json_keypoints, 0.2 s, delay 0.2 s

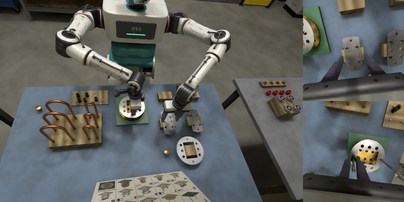R 488 -19 104, 0 0 -100, -100 -4 0, 18. L 530 185 81, 1 -1 -100, -4 100 -1, 73. Base. Camera 898 -77 872, -52 18 -84, 11 98 15
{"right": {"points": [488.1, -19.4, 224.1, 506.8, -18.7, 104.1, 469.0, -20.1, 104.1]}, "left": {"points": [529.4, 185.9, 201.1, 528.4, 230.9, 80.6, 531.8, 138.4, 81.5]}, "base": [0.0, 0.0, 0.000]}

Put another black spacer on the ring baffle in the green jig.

{"right": {"points": [487.8, -19.6, 205.0, 514.0, -18.6, 85.0, 461.2, -20.6, 85.1]}, "left": {"points": [529.2, 185.8, 201.1, 528.3, 230.9, 80.6, 531.7, 138.4, 81.5]}, "base": [0.0, -0.1, 0.000]}
